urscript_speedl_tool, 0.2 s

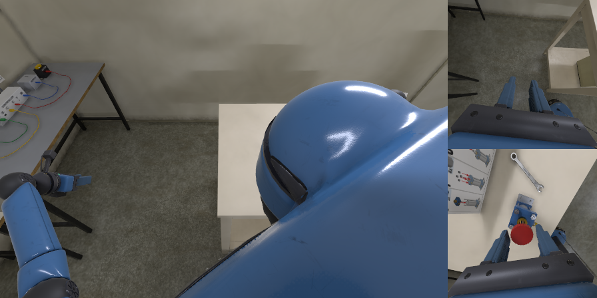R 530 647 522, 0 100 0, 51 0 -86, 55. L -521 669 380, 9 82 56, 99 0 -16, 30. Base. Head -48 52. Camera 876, 0 79 62, 100 0 0

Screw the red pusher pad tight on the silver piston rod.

speedl(in_tool([0.001, -0.003, 0.002, 0.00, 0.00, -0.02]), a=5) # right
rq_move(215) # right
speedl(in_tool([0.000, 0.000, 0.000, 0.00, 0.00, 0.00]), a=5) # left
rq_move(173) # left
set_base([0.000, 0.000, 0.00])
set_head([0.00, 0.00])
